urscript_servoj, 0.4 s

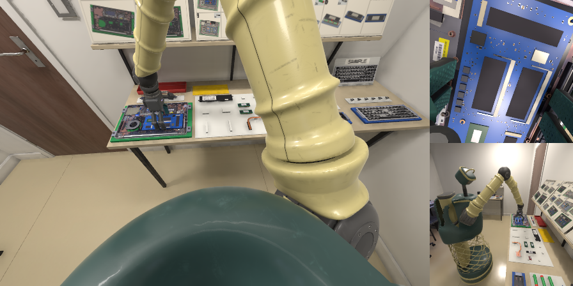R joints 139 -3 19 106 -14 -37 -40, 701 -35 22, -4 2 -100, -92 38 4, 106. Torso joints 506. Base. Head -27 54. Camera 116 -33 541, 53 -27 -81, -45 -89 0
servoj([2.4326, -0.0479, 0.3259, 1.8415, -0.2490, -0.6525, -0.6928])
rq_move(13)
set_torso([0.506])
set_base([0.000, 0.000, 0.0000])
set_head([-0.4708, 0.9382])

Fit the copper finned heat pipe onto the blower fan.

servoj([2.4392, -0.0437, 0.3273, 1.8430, -0.2483, -0.6589, -0.6942])
rq_move(14)
set_base([0.000, 0.000, -0.0002])
